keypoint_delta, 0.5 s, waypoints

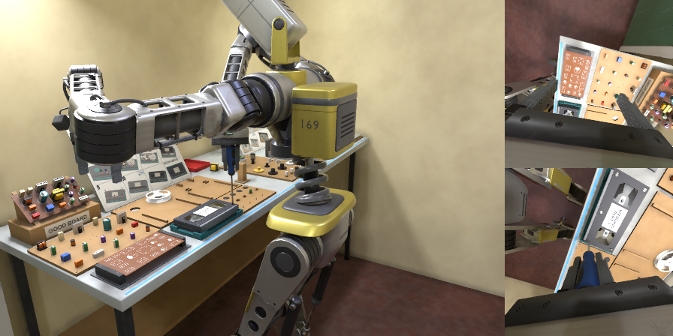R -72 340 1117, 0 100 -1, -100 0 -5, 25. L -356 261 827, 0 100 0, -84 0 54, 110. Base. Camera 1304, -1 30 95, 100 2 0

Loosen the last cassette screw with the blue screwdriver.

R498508500461500518538500484 L499501500501499500501499500
